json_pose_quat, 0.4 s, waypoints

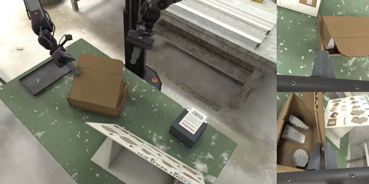R 561 -133 971, 45 82 -36, 62 0 78, 5. L 497 115 1044, 54 -20 -82, -19 -98 12, 0. Base. Camera 1129 254 1690, -59 -10 -80, -21 98 3
{"right": {"position": [0.561, -0.133, 0.971], "rotation": [0.019, -0.426, -0.707, -0.565], "gripper": 0.005}, "left": {"position": [0.497, 0.115, 1.044], "rotation": [0.083, 0.951, -0.073, 0.288], "gripper": 0.000}, "base": [0.000, 0.000, 0.000]}

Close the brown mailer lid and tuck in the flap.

{"right": {"position": [0.551, -0.133, 0.957], "rotation": [-0.021, -0.393, -0.706, -0.589], "gripper": 0.000}, "left": {"position": [0.498, 0.071, 1.054], "rotation": [0.074, 0.951, -0.082, 0.288]}}
